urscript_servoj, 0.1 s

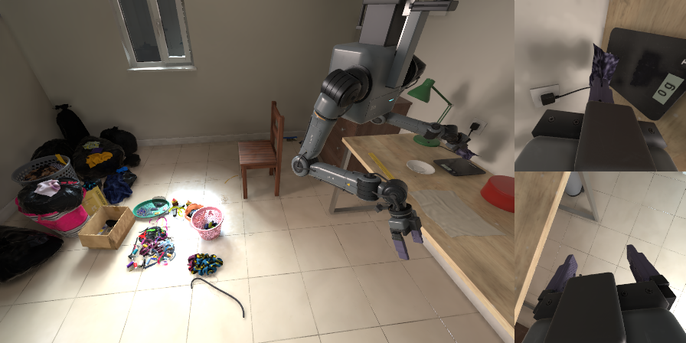R joints -16 8 0 123 -16 -71 21, 446 -249 944, 57 0 -82, 0 -100 0, 94. L joints -27 22 29 102 13 -47 -50, 329 695 931, 40 70 -59, -29 -51 -81, 2. Torso joints 537. Base. Camera 492 -939 1607, -64 48 -60, 60 80 0
servoj([-0.2838, 0.1339, 0.0061, 2.1407, -0.2836, -1.2363, 0.3673]) # right
rq_move(0) # right
servoj([-0.4768, 0.3923, 0.5090, 1.7764, 0.2216, -0.8215, -0.8748]) # left
rq_move(249) # left
set_torso([0.537])
set_base([0.000, 0.000, 0.0000])

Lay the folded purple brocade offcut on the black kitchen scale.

servoj([-0.2842, 0.1344, 0.0057, 2.1392, -0.2828, -1.2349, 0.3676]) # right
servoj([-0.4762, 0.3920, 0.5084, 1.7744, 0.2220, -0.8199, -0.8747]) # left
rq_move(242) # left
